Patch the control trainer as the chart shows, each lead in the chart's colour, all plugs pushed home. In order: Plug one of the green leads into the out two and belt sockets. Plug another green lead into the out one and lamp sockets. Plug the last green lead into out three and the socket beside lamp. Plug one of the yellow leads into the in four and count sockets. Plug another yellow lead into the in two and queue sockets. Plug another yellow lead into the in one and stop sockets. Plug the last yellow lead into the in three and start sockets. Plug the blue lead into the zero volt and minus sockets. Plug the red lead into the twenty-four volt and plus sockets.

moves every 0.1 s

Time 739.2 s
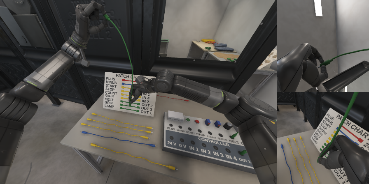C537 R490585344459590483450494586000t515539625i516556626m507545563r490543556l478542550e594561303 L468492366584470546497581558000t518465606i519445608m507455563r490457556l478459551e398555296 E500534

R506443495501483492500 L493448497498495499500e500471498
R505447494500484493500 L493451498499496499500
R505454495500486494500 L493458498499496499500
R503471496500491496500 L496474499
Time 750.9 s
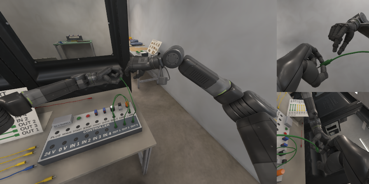C537 R489557358464578551408461496012t515528624i515566625m507543574r490540566l479539559e591559304 L477566366587549503458578453000t518465606i519445608m507455563r490457556l478459551e388555288 E500534

R482523495 L512524493478503508500e509484507
R492518496 L510521493481503507500e509488507
L509516494485502505500t500487495e508491506
L505509497492501503500
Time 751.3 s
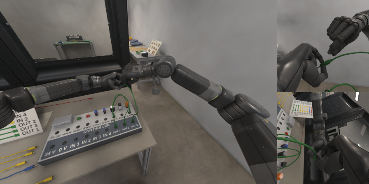C537 R484564357462576553408461491012t515528624i515566625m507543574r490540566l479539559e590562305 L480575363582555486450559437000t518465606i519445608m507455563r490457556l478459551e391550291 E500534

hold
R501499499501500500500 L501499499500500501500
R501499499
hold
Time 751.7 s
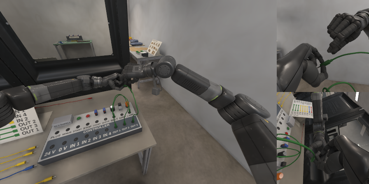C537 R484564357463576554408461491012t515528624i515566625m507543574r490540566l479539559e590562304 L481576363581556484449557436000t517465606i519445608m507455563r490457556l478459551e392549291 E500534

R501500499t500502500i500498500
R500507500499498502500t500503500i500497500m500501499
R498513501498496503500t501507498i501492498m500500498r500501498l500500498
R497516500498496502500t500501500i500499500m499500500r500500501l500500501
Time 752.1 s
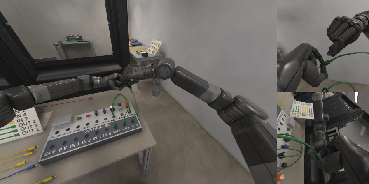C537 R483565357461575553409460490009t515530624i515564625m507543574r490540566l479539559e590565304 L481576363581556484449557436000t517465606i519445608m507455563r490457556l478459551e392549291 E500534

R497514498499497501500t500505499i500495499m500500499r500500499l500500499
R498508497t499497501i499503501m500500501r500500501l500500501
Rt500502500i500497500
Rt500497501i500503501
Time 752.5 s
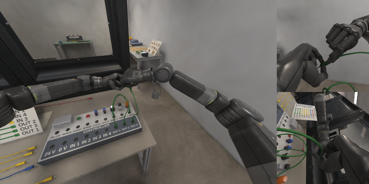C537 R482570357458576550410458487005t515532624i516561625m507543574r490540566l478539559e589568304 L481576363581556484449557436000t517465606i519445608m507455563r490457556l478459551e392549291 E500534

Rt500498501
Rt500498501i500501501
Rt500504500i500496500
Rt500506500i500495500
R501498499i501493500
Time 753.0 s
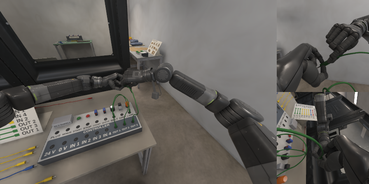C537 R482570357458576550410458487001t515535624i516559626m507543574r490540566l478539559e589568304 L481576363581556484449557436000t517465606i519445608m507455563r490457556l478459551e392549291 E500534

Rt500504500i501495500
Rt500504500i501494500
Rt500501500i500497500
Rt500504499i501494498
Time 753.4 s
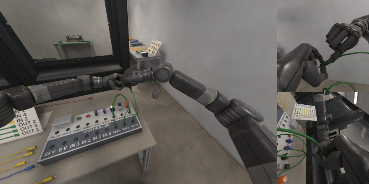C537 R482570357458576550410458487000t515536625i516555627m507543574r490540566l478539559e589568304 L481576363581556484449557436000t517465606i519445608m507455563r490457556l478459551e392549291 E500534

Rt500509497i501490496m500500497r500500497l501500498
Rt501512496i502488495
Rt501514496i502486495m500500497l501501497
Rm500500497r500500497l501500497
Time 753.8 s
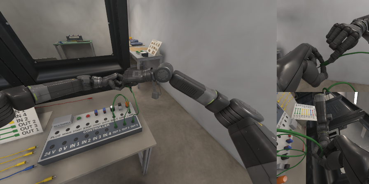C537 R482570357458576550410458487000t515537625i516554626m507543571r490540563l479540557e589568304 L481576363581556484449557436000t517465606i519444608m507455563r490457556l478459551e392549291 E500534

Rm500500497
Rm500500497r500500497l500500498
hold
Rm500500497r500500497l500500498
hold
Rm500500497r500501497l500501498
hold
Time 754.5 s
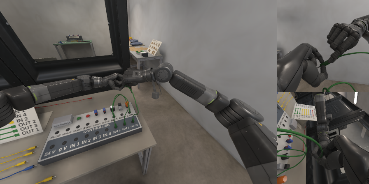C537 R482570357458576550410458487000t515538625i516554626m507543565r491541557l479540552e589568304 L481576363581556484449557436000t517465606i519444608m507455563r490457556l478459551e392549291 E500534

Rm500501498l500501499
Lt500491496i503512491
Rm500501498r499501499l500501499 L501499499499501501500t500497499i501504498
L501499499498502503500t500501500i500499500
L501499499498503504500t500502500i500499500
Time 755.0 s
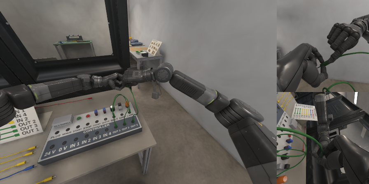C537 R482570357458576550410458487000t515537625i516554626m507545563r490542556l478542551e589568304 L481576363580557482446555436002t517466607i519443609m507455563r490457556l478459551e393548292 E500534

L497497500t500502500i500498499
L485492503501499499500t500503501i500498500
R499498498499501500500 L470489508504493495500t500506500i499492500m500501502r500501502l500500501
R496498499493504499500 L456493512506485493500t500506501i499492500m500501506r500501504
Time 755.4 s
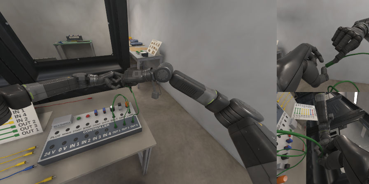C537 R482570357458576550410458489000t515537625i516554626m507545563r490542556l478542551e589568304 L473574366582556487451557435009t517471607i518438608m507456564r490458557l478459552e391548290 E500534

R493497500487507497500 L449502513508479493500t500503499l501502505
R491498501480509496500 L448511511509475494500m500500506r500501506l501501503
R490499502477511496500 L450517509509472497500m500500506l501502506
R489504502475512495500 L452520506507471502500r500501505
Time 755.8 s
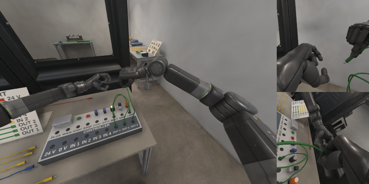C537 R479570357468589532408463511000t515537625i516554626m507545563r490542556l478542551e583562307 L454579371584550522478567430012t517473606i518434608m507456572r490459563l479461557e379557278 E500534

R490510502475513495500 L453521503505472507500r500501503l500501504
R490519502474513495500e476490507 L454521500502473513500r500500502
R491529503475513495500 L456521499500474516500m500500501
R491539503475512495500 L461518497498476519500
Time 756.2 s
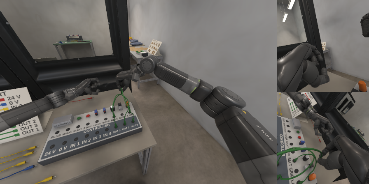C537 R475579357478597504410478537000t515537625i516554626m507545563r490542556l478542551e574558310 L435587373561562549492567426012t517473606i518434608m507456574r490460566l478461560e371563264 E500534

R491548503476512495500 L466518495497478521500
R491554503477511496500 L470514494495479522500
R493555502481510496500 L473512493494480522500
R495554501486507497500e482521499 L477505492493480522500e498497496
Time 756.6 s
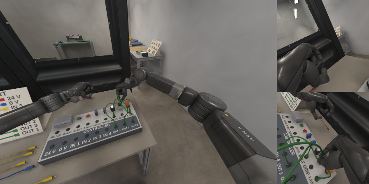C537 R472600358482596478415496553000t515537625i516554626m507545563r490542556l478542551e565566311 L421594371526578557496560420012t517473606i518434608m507456574r490460566l478461560e369564257 E500534

R497551500490505498500e486521498 L481500491492480522500e501497502
R499542500495503499500e491519497 L485492488490480521500
R501532500e495516497 L490484484488482519500
R501515499 L500475475483487515500
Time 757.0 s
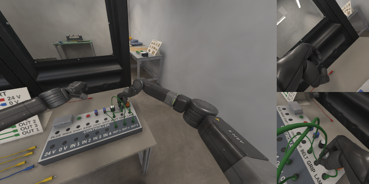C537 R471616358483595472417502556000t515538625i516554626m507545563r490542556l478542551e561573310 L414591366491588547502548412012t517473606i518434608m507456574r490460566l478461560e369562259 E500534

L510470467478493510500
L522468461475502503500
R501499499 L529470459476509498500
L533471458478515494500
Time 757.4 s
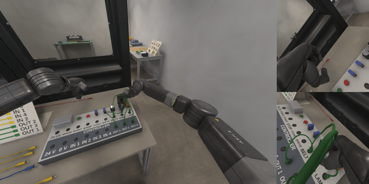C537 R471617358483595473417501556000t515538625i516554626m507545563r490542556l478542551e561574310 L420582353488597522500522403012t517473606i518434608m507456574r490460566l478461560e371555263 E500534

L534473460480517492500
L530476467484516492500
L524481475488512494500
L514489486493507496500
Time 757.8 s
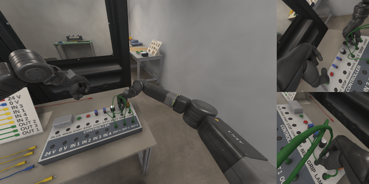C537 R471617358483595473417501556000t515538625i516554626m507545563r490542556l478542551e561574310 L431574339499600503481502402012t517473606i518434608m507456574r490460566l478461560e371551265 E500534

hold
hold
hold
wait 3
R502498499
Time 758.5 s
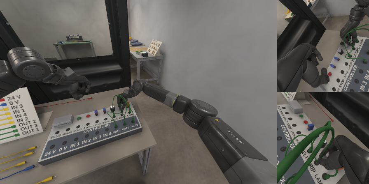C537 R471617358483595473417501556000t515538625i516554626m507545563r490542556l478542551e561574310 L433573338501600500479500402012t517473606i518434608m507456574r490460566l478461560e372551265 E500534

hold
hold
hold
R501502499499500502500
R502505499499500504500
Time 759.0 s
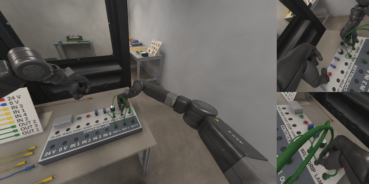C537 R471617358482594472417500556000t515538625i516554626m507545563r490542556l478542551e561574310 L433573338501600500479500402012t517473606i518434608m507456574r490460566l478461560e372551265 E500534

R502506499499500504500
R501504499
R500504499
R500505499
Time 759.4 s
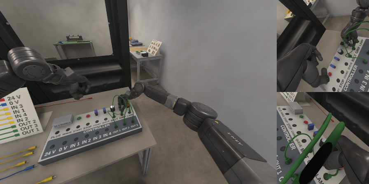C537 R471620358479594471417499556000t515538625i516554626m507545562r490542556l478542551e562577309 L433573338501600500479500402012t517473606i518434608m507456574r490460566l478461560e372551265 E500534

R501506499
R501505499
R502504499
hold
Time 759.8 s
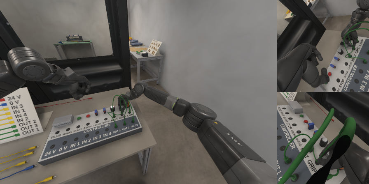C537 R471621358479594472417498556000t515538625i516554626m507545562r490542556l478542551e561578309 L433573338501600500479500402012t517473606i518434608m507456574r490460566l478461560e372551265 E500534

hold
hold
hold
hold
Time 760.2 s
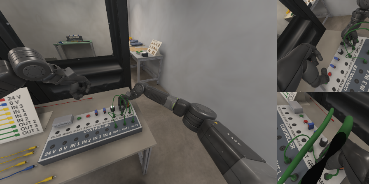C537 R471621358479594472417498556000t515538625i516554626m507545562r490542556l478542551e561578309 L433573338501600500479500402012t517473606i518434608m507456574r490460566l478461560e372551265 E500534

hold
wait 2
R502505498
R503507498t501515495i503484494r500501500
R503510498t501516494i503483493
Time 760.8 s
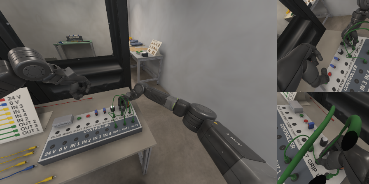C537 R471622358479594472417498556000t515538625i516554626m507545562r490542556l478542551e561578309 L433573338501600500479500402012t517473606i518434608m507456574r490460566l478461560e372551265 E500534

R503510498
R503512498
R503513498i503483494 L501499499
R503514498
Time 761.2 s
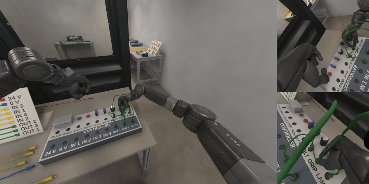C537 R471623358478594472417498556000t515538625i516554626m507545562r490543556l478542551e561580309 L433573338501600500479500402012t517473606i518434608m507456574r490460566l478461560e372551266 E500534

R502512498
R503512498
hold
hold
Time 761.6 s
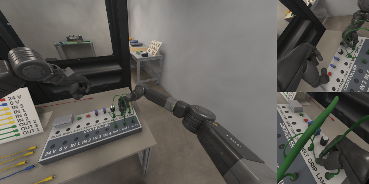C537 R471624358478593472417497556000t515538624i516554626m507545562r490543556l478542551e561580309 L433573338501600500479500402012t517473606i518434608m507456574r490460566l478461560e372551266 E500534

hold
R502505498499501499500t501514495i502485494m500500501
R501500499499503499500t500504498i500496497m500499505r500499502l501499503
R501499499500504499500t500494500i499510500m500499509r500498507l501498507
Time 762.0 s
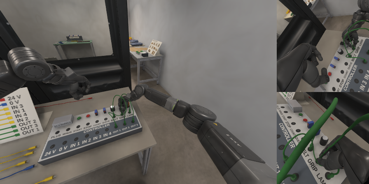C537 R471623358478593472419498558000t515537624i516555626m507544565r490542557l479541552e562580309 L433573338501600500479500402012t517473606i518434608m507456574r490460566l478461560e372551265 E500534

R502497499500504499500t500491500i499511499r500498509l500498505
R506484503500500500500t500490500i499512499l500499503
R509468508500495500500i499506500m500500502r500500504l500500502
R510452511t500497500m499500502e497473507
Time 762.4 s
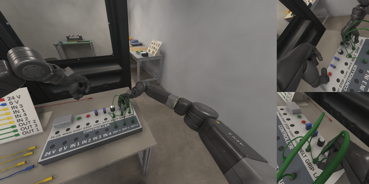C537 R473616360479594472418498557013t515527624i515566625m507544572r490540566l478539558e562577309 L433573338501600500479500402012t517473606i518434608m507456574r490460566l478461560e372551265 E500534

R510443509r500500501e499467507
R510439506t500501500i500499500m500500502l500500501e501466506
R508438504e499467504
R506438502e496467503
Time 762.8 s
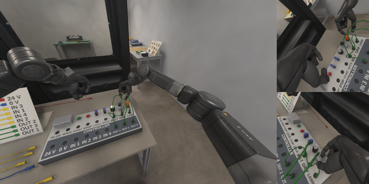C537 R476593363479594472417498556012t515528624i515566626m507543574r490540566l478540559e563564311 L433573338501600500479500402012t517473606i518434608m507456574r490460566l478461560e372551265 E500534

R505437501e494466502
R508438499e495467501
R513443495500501500500e504469499
R529458490500504500500
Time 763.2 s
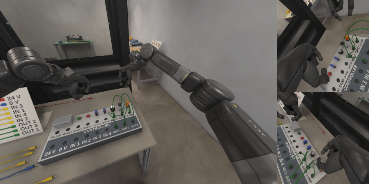C537 R478573363479594472417498556012t515528624i515566626m507543574r490540566l478540559e563552312 L433573338501600500479500402012t517473606i518434608m507456574r490460566l478461560e372551265 E500534

R545474485500506499500 L502498499
R557489482499508499500
R560495480499508500500
R561499480499508500500
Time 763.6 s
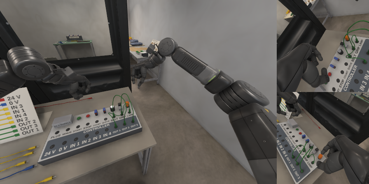C537 R500566356476594474424499565012t515528624i515566626m507543574r490540566l478540559e582551308 L433572338501600500479500402012t517473606i518434608m507456574r490460566l478461560e371551265 E500534

R559499480499508499500e555504475
R558499480499508499500e552502472
R559500480500507499500e549503469 Le500497499
R560500480499507499500e545505467
